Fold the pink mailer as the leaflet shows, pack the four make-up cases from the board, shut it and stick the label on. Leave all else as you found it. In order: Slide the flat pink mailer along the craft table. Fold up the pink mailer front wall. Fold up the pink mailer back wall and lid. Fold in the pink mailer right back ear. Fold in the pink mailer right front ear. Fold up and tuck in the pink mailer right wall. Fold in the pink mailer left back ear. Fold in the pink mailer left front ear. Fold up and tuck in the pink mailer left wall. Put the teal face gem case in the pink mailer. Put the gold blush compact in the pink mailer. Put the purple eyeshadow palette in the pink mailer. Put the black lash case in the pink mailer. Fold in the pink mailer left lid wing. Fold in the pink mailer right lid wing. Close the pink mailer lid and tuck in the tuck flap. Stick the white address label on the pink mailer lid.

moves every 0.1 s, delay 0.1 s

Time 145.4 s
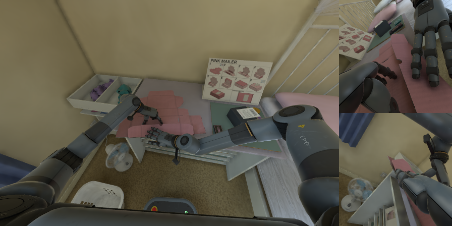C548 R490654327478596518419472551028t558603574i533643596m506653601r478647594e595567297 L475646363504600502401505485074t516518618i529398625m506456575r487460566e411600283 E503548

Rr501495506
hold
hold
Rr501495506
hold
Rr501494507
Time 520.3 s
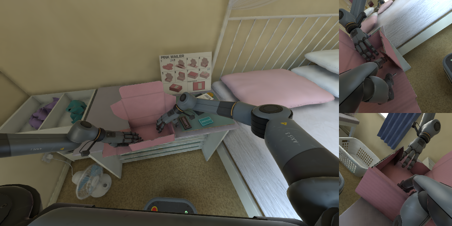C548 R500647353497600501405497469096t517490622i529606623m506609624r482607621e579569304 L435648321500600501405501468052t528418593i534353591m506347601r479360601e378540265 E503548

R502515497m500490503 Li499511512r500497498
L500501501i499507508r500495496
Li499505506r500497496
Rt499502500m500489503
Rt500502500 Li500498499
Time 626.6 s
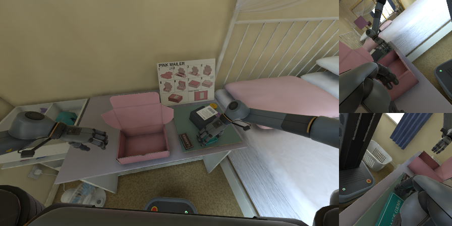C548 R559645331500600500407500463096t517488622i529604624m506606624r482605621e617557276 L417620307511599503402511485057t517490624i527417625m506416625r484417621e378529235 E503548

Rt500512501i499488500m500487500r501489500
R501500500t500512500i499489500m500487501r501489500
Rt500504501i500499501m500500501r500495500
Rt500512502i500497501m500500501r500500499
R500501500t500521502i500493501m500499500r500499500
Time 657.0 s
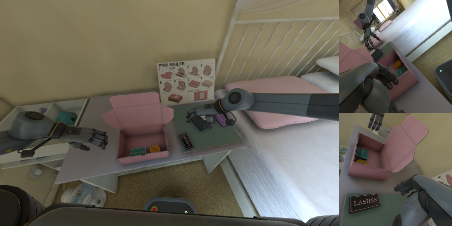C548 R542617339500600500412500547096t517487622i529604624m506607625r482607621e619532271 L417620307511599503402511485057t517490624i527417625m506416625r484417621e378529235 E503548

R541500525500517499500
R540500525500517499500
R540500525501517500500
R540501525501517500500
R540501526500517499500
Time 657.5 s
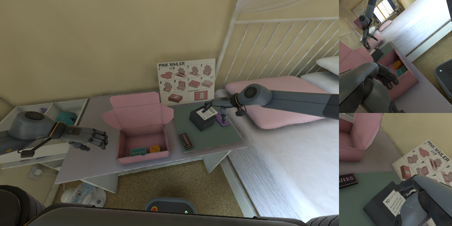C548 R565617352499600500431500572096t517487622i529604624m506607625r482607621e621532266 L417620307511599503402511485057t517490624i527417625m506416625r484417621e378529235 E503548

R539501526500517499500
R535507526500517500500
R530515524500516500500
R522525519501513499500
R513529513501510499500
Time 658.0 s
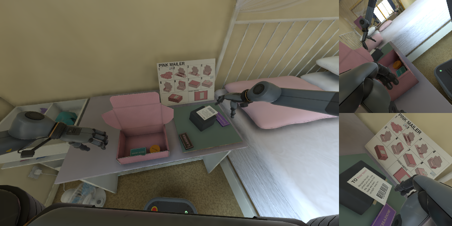C548 R585620365499600499457500590096t517487622i529604624m506607625r482607621e620534269 L417620307511599503402511485057t517490624i527417625m506416625r484417621e378529235 E503548

R506520507
hold
hold
hold
hold
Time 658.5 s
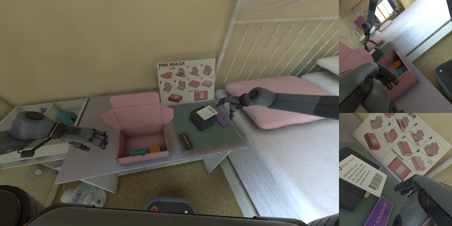C548 R588628369500600500465500594096t517487622i529604624m506607625r482607621e618537273 L417620307511599503402511485057t517490624i527417625m506416625r484417621e378529235 E503548

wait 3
Ri500502499
Rt500496499i501507497m500503499r500501499
Rt500488494i502516491m500510494r499506496
Rt500481489i503522486m500514491r499511493
Rt500482487i502520485m500519485r498519487
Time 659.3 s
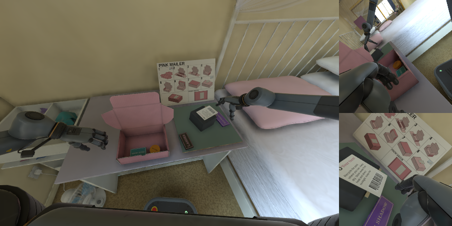C548 R588628369500600500465500594096t516478618i530613621m506613621r482610619e618537273 L417620307511599503402511485057t517490624i527417625m506416625r484417621e378529235 E503548

Rt500488490i501512489r499514490
Ri501506493m500509492
Rr499506495
Ri500501499
R500503500t501504503i500496504m500496504r501495504
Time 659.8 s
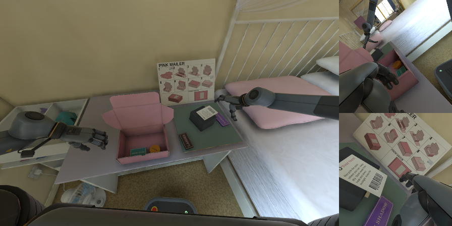C548 R588628369500600500465500594096t516463606i532629606m506631607r480629606e618537273 L417620307511599503402511485057t517490624i527417625m506416625r484417621e378529235 E503548

R500510500t500507507i499490508m500491508r501495504
R499516499i500498502m500499501
R499519499t500506504i500497502m500498501r500496503
R500519499t500501501i500498502m500497503
R499519500t500502502i499496504r500496503
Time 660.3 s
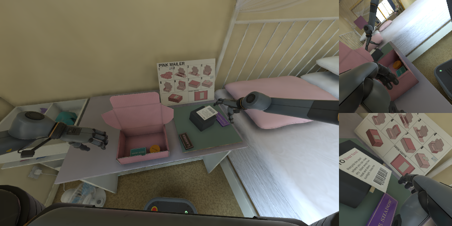C548 R588635369500600500465500594096t517471613i531624611m506626612r480623611e618540274 L417620307511599503402511485057t517490624i527417625m506416625r484417621e378529235 E503548

R498519500i500496503m500496504
R499519500t500504503i500497501m500498500r500499501
R499517500t500499499m500498500
R500509500t500500499i500500501m500498501
Rt500504502i500497502m500497502
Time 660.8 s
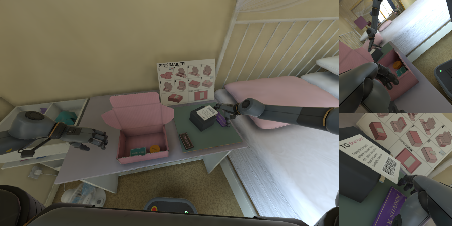C548 R587645369500600500465500594096t517473615i531619615m506621616r481620613e617547276 L417620307511599503402511485057t517490624i527417625m506416625r484417621e378529235 E503548

Rt500512506i500493504m500496502
Rt500513506i500492503m500496501
R499500500t500492495i501507496m500506497r500503497
R498500501499501500500t500487492i501510494
R498500502t500487492m500506497
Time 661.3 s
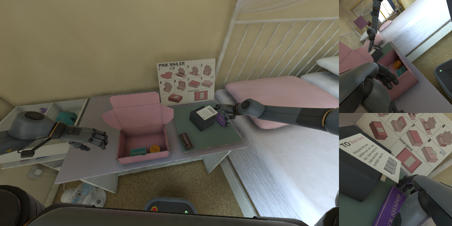C548 R587645369500600500465500594096t517477617i530618616m506620616r481621611e617547277 L417620307511599503402511485057t517490624i527417625m506416625r484417621e378529235 E503548

R499501502t500496497i500502498
R500503501
R500503500t500501501
R500503500
R500503500
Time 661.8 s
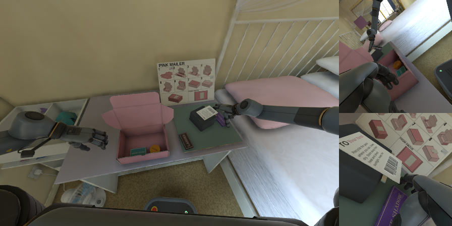C548 R587646370500600499466501594096t517470613i531622612m506624614r480623610e616548278 L417620307511599503402511485057t517490624i527417625m506416625r484417621e378529235 E503548

R500502500
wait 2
Ri500501500m500498501
Rt500507503i499495504m500493505r501495504
Rt500513506i499489508m500488508r501490508
Rt500511506i499488508m500488508r501490508
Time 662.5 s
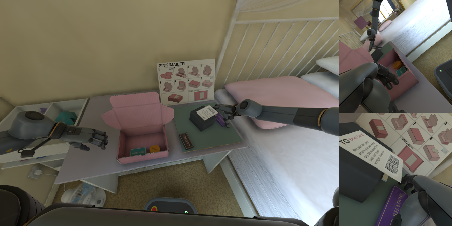C548 R587647370500600499466501594096t517471614i531622613m506621616r480622611e616548278 L417620307511599503402511485057t517490624i527417625m506416625r484417621e378529235 E503548

Rt500502502i499488507r501488507
Rt500493497i500499500m500498500r501494503
Rt500498499i500499500
hold
Rt500504502i500495502m500496502r500498501
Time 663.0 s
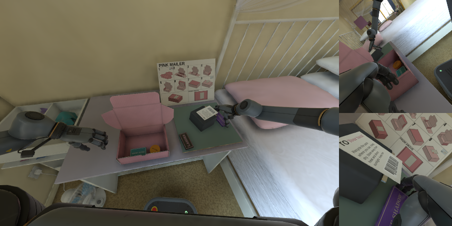C548 R587646370500600500466500594096t517475616i530613620m506614621r482609620e616548278 L417620307511599503402511485057t517490624i527417625m506416625r484417621e378529235 E503548

Rt500505502m500495502
Rt500506503i500495502m500494502r500498501
Rt500506503i500495502m500494502r500498500
Rt500507503i500494502m500494502
Rt500509503i500494502
Ri500493502m500494501
Rt500510504i500491504m500491503r500499501
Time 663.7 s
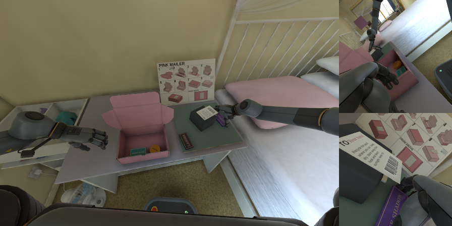C548 R587646370500600500466500594096t517479618i530611620m506613622r482607620e616548278 L417620307511599503402511485057t517490624i527417625m506416625r484417621e378529235 E503548

Rt500514504i499486506m500488504r500495501
Rt500515504i499485506
Rt501518505i499484506m500488503r500495500
hold
Ri499482506m500488502r500499500
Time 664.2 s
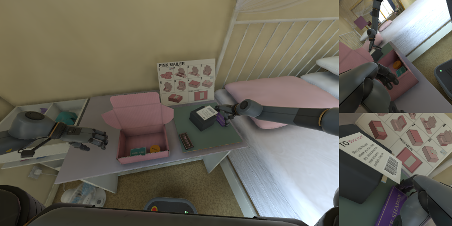C548 R587646370500600501466499594096t517480618i530612621m506612624r482602621e617548278 L417620307511599503402511485057t517490624i527417625m506416625r484417621e378529235 E503548

Rt500518504i499484505
hold
hold
R501502499
R501499499
R501496500
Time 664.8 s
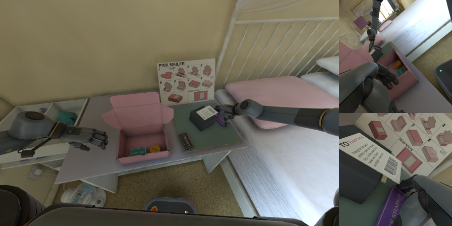C548 R587645370500600500466499594096t517481619i530612621m506612624r482602621e617548277 L417620307511599503402511485057t517490624i527417625m506416625r484417621e378529235 E503548

R502493501
R503489501
R503488501
R503487501
R503488501
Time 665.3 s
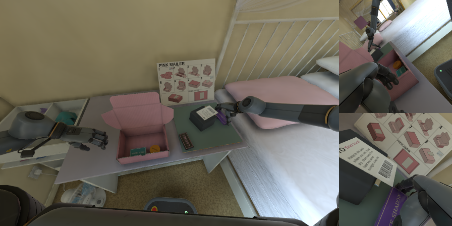C548 R588641370500600499466501594096t517481619i530611621m506612624r482602621e617545277 L417620307511599503402511485057t517490624i527417625m506416625r484417621e378529235 E503548

R503491500
hold
hold
Rt500516504i499484505m500488501r499498500
hold
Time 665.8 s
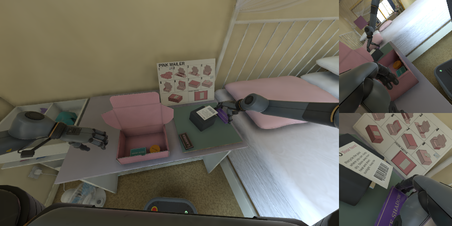C548 R589638370500600499466501594096t517481619i530611621m506612624r482602621e617543276 L417620307511599503402511485057t517490624i527417625m506416625r484417621e378529235 E503548

R501488499
R503472498
R503461494500498500500
R500461487500495500500
R491472483500491500500
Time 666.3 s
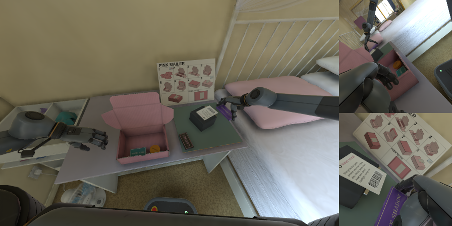C548 R590626368500600500464501593096t517479618i529610622m506611623r483601621e619537272 L417620307511599503402511485057t517490624i527417625m506416625r484417621e378529235 E503548

R479485480499487500500i500485505m500490501r499500500
R470495478499485500500i500485505r499499500
R467498478500484500500i500485505r499499501
R466498477500483500500i500485505r499499501
R466497477499483501500i500485505r499499501
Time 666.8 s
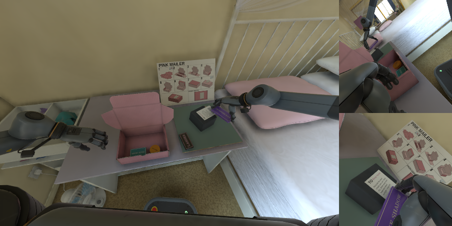C548 R577620357501600500441501581096t517480618i530610622m506611623r482602621e621534265 L417620307511599503402511485057t517490624i527417625m506416625r484417621e378529235 E503548

R467498476499483501500i500485505r499499500
R467498477500484500500i500485505m500490501r499499500
R467497477500484500500i500485505r499499500
R467497477500483500500i500485505r498499500
R467498477499483501500i500485505r498499500
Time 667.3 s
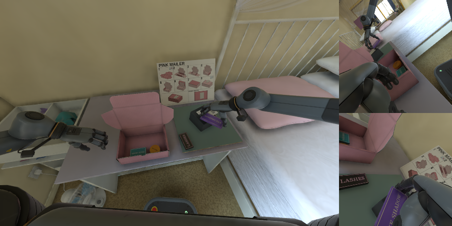C548 R558619345501600500419501559096t517480618i530610622m506611623r483602621e622534265 L417620307511599503402511485057t517490624i527417625m506416625r484417621e378529235 E503548

R466498478499484501500i500485505r498499500
R465498480500485500500i500485505r498499500
R464499483500487500500i500485505r498499501
R463501487500489500500i500485505r498499501
R461501488500490500500i500485505m501491501r498498501
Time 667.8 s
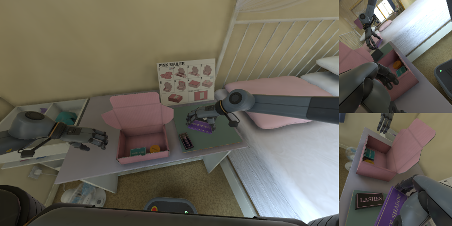C548 R539618334501600500406501534096t517480618i530610622m506611623r482602621e619535270 L417620307511599503402511485057t517490624i527417625m506416625r484417621e378529235 E503548

R461501488500490501500i500485505r498498500e484498524
R462501488500490501500i500485505r498499500e483498524
R462501488500490500500i500485505r498499500e481500524
R462501488500491500500i501485505r498499500e480502523
R462501488500491500500i501485505r498498500
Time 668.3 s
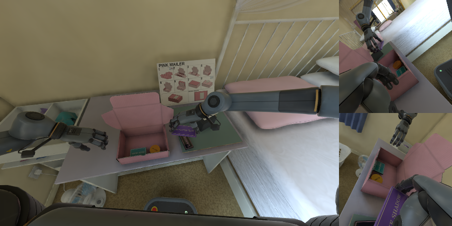C548 R518619328501600500401501516096t517480619i530610622m506611623r483602621e611534283 L417620307511599503402511485057t517490624i527417625m506416625r484417621e378528235 E503548

R461500489500490500500i501485505r498498500
R462501489500490500500i501486505r498499501
R462500489500491501500i501486505r498499501
R462500489500491501500i501485505r498498501
R462501489500490501500i501484506m501490502r498498500
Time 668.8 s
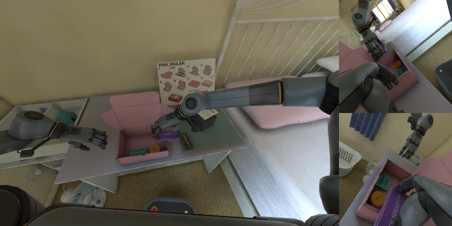C548 R497619322501600500400501498096t517480619i530611621m506612623r482602621e597535296 L417619307511599503402511485057t517490624i527417625m506416625r484417621e378529235 E503548

R462503495501492500500i501483506m501490502r498498500
R461505502502495500500t499516504i501483506m501490502r498498500
R460505507503496501500i501483506m501490502r498498500
R461505508504496501500i501483506m501490502r498498500
R465510508503496501500t500516504i501483506m501490502r498498501
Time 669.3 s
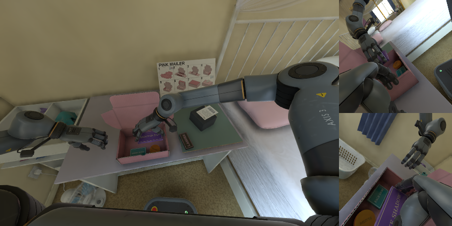C548 R476622323501600502401501486096t516480619i530611622m506612623r483602621e579539306 L417619307511599503402511485057t517490624i527417625m506416625r484417621e378529235 E503548

R469517509i501484505m501490501r498498501
R480515507501499501500i501484505m501490501r498498501
R492506503i501483506m501490502r498498500
Ri501483506m501490502r498498500
Ri501482506m501489502r498498500
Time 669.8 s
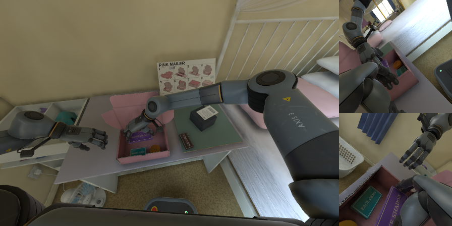C548 R464627326500600504402501483096t517481619i530611621m506612623r483602621e566545309 L417619307511599503402511485057t517490624i527417625m506416625r484417621e378529234 E503548

Ri501483506m501489502r498498501
Ri501484506m501490502r498498501
R500502500502500500500i501483506m501490502r498498500
R497507501506501501500i501484506m501490502r498498500
R495513501509501502500t501515504i501483506m501490502r498498500
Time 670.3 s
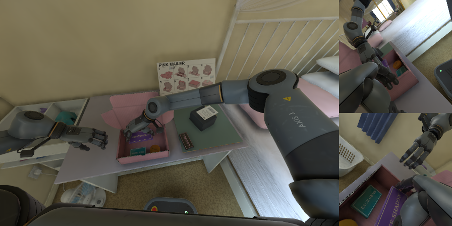C548 R464628326499600507401501483096t517481619i530611621m506612623r483601621e566545309 L417619307511599503402511485057t517490624i527417625m506416625r484417621e378529235 E503548

R497518502509500501500i501483506m501489502r498498501
R499521504507500501500i501483506m501490502r498498501
R500523504i501483505m501490501r498499500
R501522502i501484505m501490501r497499500
R500519500i501483505m501490501r497499500
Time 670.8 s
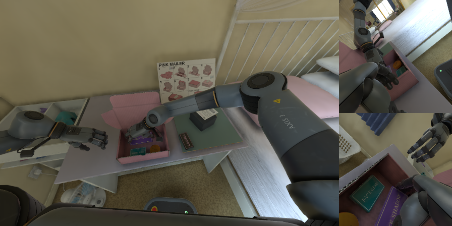C548 R463638328498598518401501484096t517480619i530611621m506612623r483601621e563547310 L417619307511599503402511485057t517490624i527417625m506416625r484417621e378529235 E503548

R500515500t499515504i501483506m501490502r498499500
Ri501483506m501490502r498499500
Ri501483506m501490502r498499500
Ri501483506m501490502r498499501
Ri501484505m501490501r498499501
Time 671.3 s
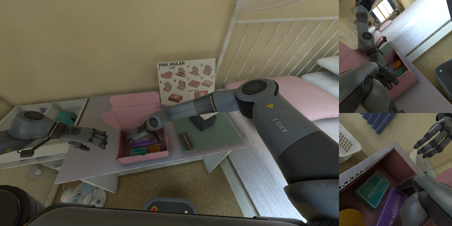C548 R463643328497598518401501484096t517480619i530610622m506612623r483601621e562552310 L417619307511599503402511485057t517490624i527417625m506416625r484417621e378529235 E503548

R500501499i501484505m501490501r498499500
R500502500i501485505m501490502r498498500
R500504500t500516504i502486505m501491502r497499500
R501504500i502486505m501491502r497499500
R500500500i502485505r497499500
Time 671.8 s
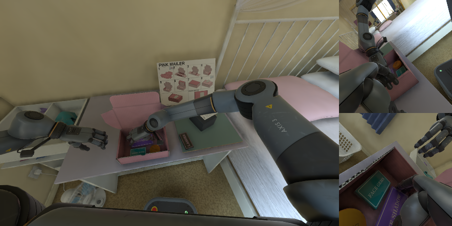C548 R463644328497598518401500484096t517480619i530611622m506612623r483601621e562552310 L417619307511599503402511485057t517490624i527417625m506416625r484417621e378529235 E503548

R500499500i502485505m501490501r497499500
Ri501483505m501490501r498499500
Ri501483505m501490501r498498501
Ri502485505m501490501r498498501
Ri502485505m501490502r498498501
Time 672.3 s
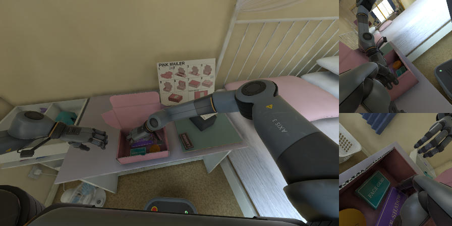C548 R463644328497598518401500484096t517480619i530610622m506612623r483601621e562553310 L417619307511599503402511485057t517490624i527417625m506416625r484417621e378529235 E503548

Rt500514504i502486505m501491502r498499500
Rt500507502i501494503m500496501r499499500
Rt500501500i500501500m500500499r500501500
Rt500499499m500501499
Rt500498499i500501499m500501499r500502500
Rt500498499i500502499m500502499r500503500
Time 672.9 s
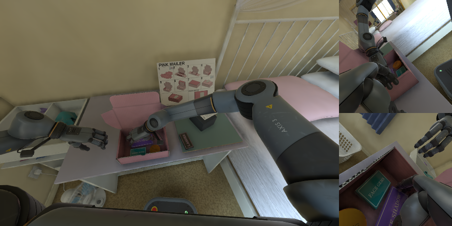C548 R463644328497598518401500484096t517479618i530612621m506614622r482602621e562553310 L417619307511599503402511485057t517490624i527417625m506416625r484417621e378529235 E503548

Rt500497498i500504498m500503498r500504500
Rt500493496i501510492m500508494r499515493
Rt500494497i501511492r499512493
Rt500496498i501507494m500504496
Rt500498499i500501499m500501499r499506496
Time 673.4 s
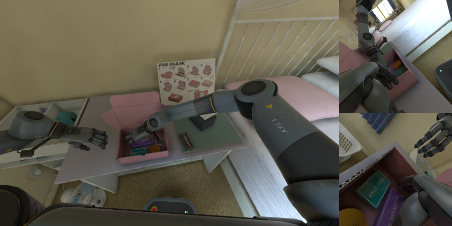C548 R463644328497598518401501484096t517474616i531619616m506621617r481615616e562552310 L417619307511599503402511485057t517490624i527417625m506416625r484417621e378529235 E503548

hold
hold
hold
hold
R501498499
R501495499
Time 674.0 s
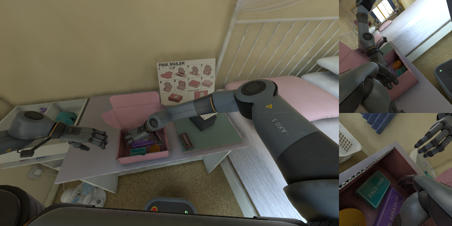C548 R463644328497598518401501484096t517472614i531620615m506622616r481621612e562552310 L417619307511599503402511485057t517490624i527417625m506416625r484417621e378529235 E503548

R501488498
R502480496
R503474494
R503471492
R502477493
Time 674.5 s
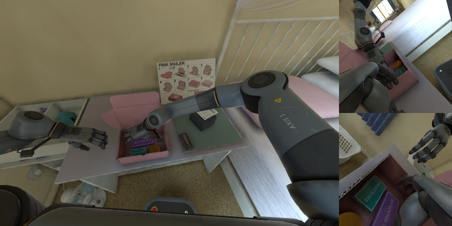C548 R464636326497598519401500484096t517472615i531620615m506622616r481621612e563545310 L417619307511599503402511485057t517490624i527417625m506416625r484417621e378529235 E503548

R501490497
hold
R500500501
hold
hold
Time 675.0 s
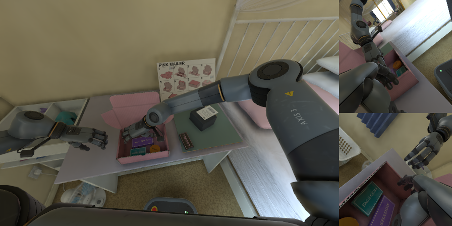C548 R464630325497598519401501484096t517472615i531620615m506622616r481621612e565539309 L417619307511599503402511485057t517490624i527417625m506416625r484417621e378529235 E503548

R508488492499499499500t500502501i500496502m500496502r500497502
R517477486497499498500t500508503i499490506m500491506r501491506
R526477488496498498500t500511505i499488508m500488508r501488507
R532485493496497499500i499490506m500488506r501488506
R536493498496497499500t500504502i499488504m500487503r501489503
